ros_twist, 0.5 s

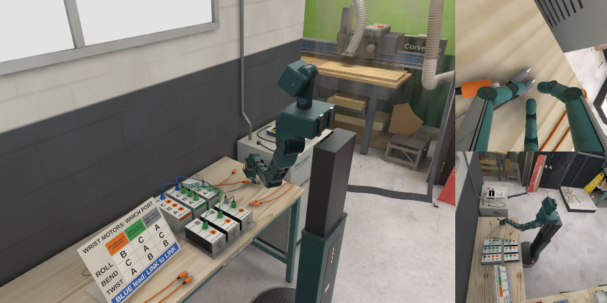R 481 -357 29, -10 -53 -84, -93 -26 27, 26, tips 0 -21 152, 18 11 153, -18 11 152. Base. Camera -559 1183 1252, 56 -67 -48, -78 -63 -2

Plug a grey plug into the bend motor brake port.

twist: {linear: {x: -0.014, y: 0.002, z: -0.006}, angular: {x: -0.06, y: 0.01, z: 0.00}}
gripper: {position: 0.026}
thumb: {thumb_x: 0.000, thumb_y: 0.000, thumb_z: 0.000}
index: {index_x: 0.000, index_y: 0.000, index_z: 0.000}
middle: {middle_x: 0.000, middle_y: 0.000, middle_z: 0.000}
cmd_vel: {linear: {x: 0.000, y: 0.000}, angular: {z: 0.000}}
